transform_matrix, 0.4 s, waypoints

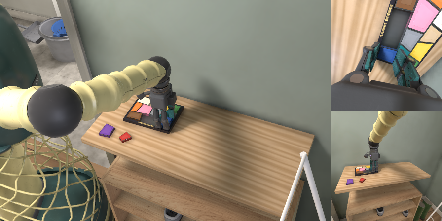R 658 -57 38, 0 0 -100, 28 96 0, 46. Base. Camera 840 -1040 1076, -12 70 -71, 99 8 -10
matrix: -0.961 0.276 0.004 0.658 0.276 0.961 0.002 -0.057 -0.003 0.003 -1.000 0.038; gripper: 0.046
base: 0.000 0.000 0.000

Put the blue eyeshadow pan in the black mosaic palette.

matrix: -0.960 0.280 0.003 0.661 0.280 0.960 0.003 -0.058 -0.002 0.004 -1.000 0.038; gripper: 0.043
